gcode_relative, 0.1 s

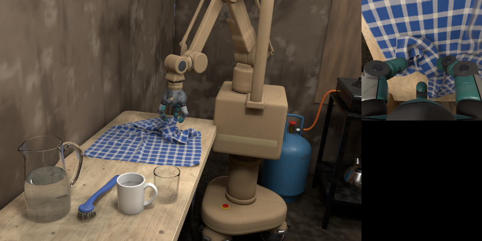R 304 410 110, 1 -1 -100, 88 -47 1, 56, tips 0 -38 119, 33 19 120, -33 19 120. Camera -14 1713 592, 20 -91 -35, -97 -23 4

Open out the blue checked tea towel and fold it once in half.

G91 G1 X-0.4 Y-0.3 Z0.1 A0.1 B0.2 C-0.2 S56.0
